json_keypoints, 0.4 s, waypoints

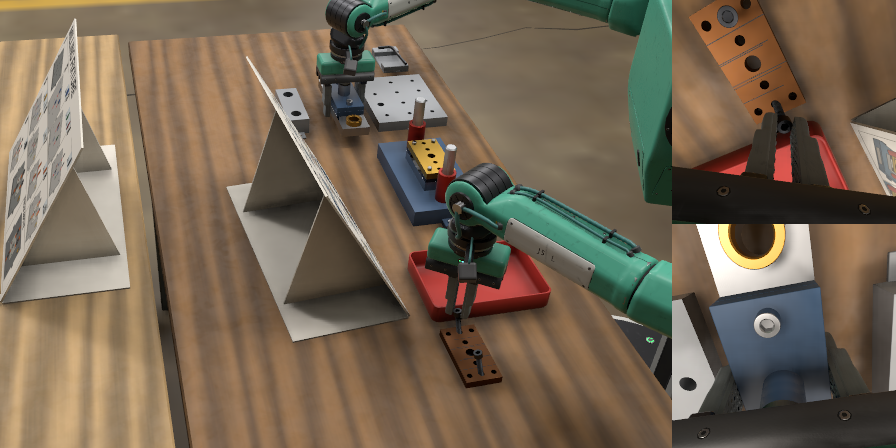R 701 -142 29, 0 0 -100, 92 39 0, 56. L 435 452 59, 0 0 -100, 98 -22 0, 13. Camera 508 1461 958, 9 -79 -61, -99 -16 5
{"right": {"points": [700.5, -141.9, 148.6, 666.1, -156.6, 28.4, 735.9, -126.7, 28.7]}, "left": {"points": [434.8, 452.4, 179.1, 450.8, 448.6, 59.1, 419.0, 455.7, 59.1]}}

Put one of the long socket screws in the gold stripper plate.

{"right": {"points": [699.7, -141.7, 156.6, 670.0, -154.3, 36.4, 730.5, -128.4, 36.8]}, "left": {"points": [425.7, 454.5, 184.2, 436.3, 452.4, 64.3, 416.7, 456.7, 64.1]}}
